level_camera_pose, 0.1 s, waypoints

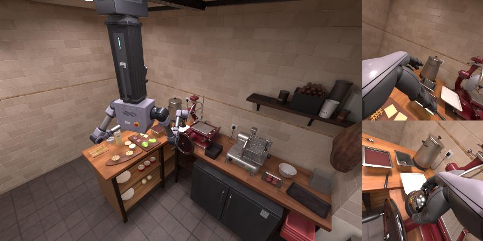R 43 940 1538, 0 100 0, -7 0 100, 66, tips 15 7 124, 24 86 125, 5 88 125, -14 81 121, -35 81 110. L -470 898 1563, 87 41 29, 17 30 -94, 96, tips 15 12 123, 26 -105 124, 5 -106 125, -16 -106 122, -40 -102 103. Base. Camera 2211, 1 50 86, 100 -3 0
R511735634500600500493500600066t500500500i500500500m500500500r500500500l500500500 L383725641587541529517530406096t500500500i500500500m500500500r500500500l500500500 B500500500

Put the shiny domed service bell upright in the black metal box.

R510735635500600500493500600051t503524498i499486499m500492499r500498501 L382725641586541529516531406096 B514380451
